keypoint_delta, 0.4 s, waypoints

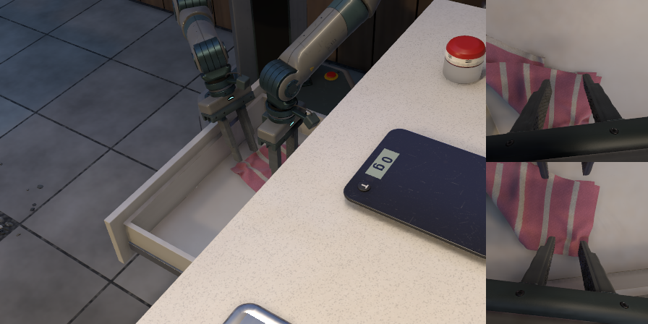R -90 1030 1135, 23 94 -26, -77 1 -64, 39. L 4 1021 1054, -2 100 1, -59 0 -81, 53. Camera 1076, -6 68 73, 100 9 0

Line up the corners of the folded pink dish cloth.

R504526502499500495498499497 L479538496487500511514500485
